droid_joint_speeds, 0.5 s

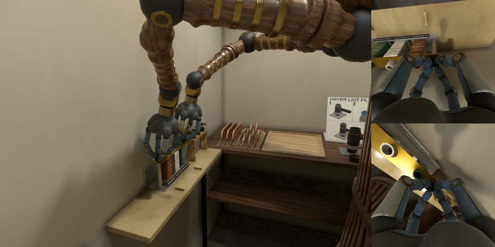R joints 34 94 -113 105 -107 63 -15, 712 -124 157, 24 -1 -97, 2 -100 1, 17, tips 0 -22 178, 15 0 175, 1 14 175, -21 2 176. L joints 30 104 -123 106 -101 51 -150, 708 126 157, 24 0 -97, -63 76 -16, 17, tips 0 22 178, 16 -2 174, -1 -15 176, -18 0 177. Torso joints 453. Base. Camera 201 961 552, 40 -88 -27, -91 -41 -4

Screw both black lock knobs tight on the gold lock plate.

[0.01, 0.00, 0.01, 0.01, 0.00, 0.00, 0.02, 0.89, 0.000, -0.003, 0.001, 0.006, 0.000, 0.001, 0.000, 0.005, 0.001, -0.004, 0.000, 0.001, 0.01, 0.00, 0.01, 0.00, 0.02, 0.00, -0.04, 0.82, 0.000, 0.021, 0.006, 0.035, 0.000, 0.015, -0.001, -0.028, 0.010, -0.027, 0.001, 0.010, 0.000, 0.000, 0.000, 0.000]
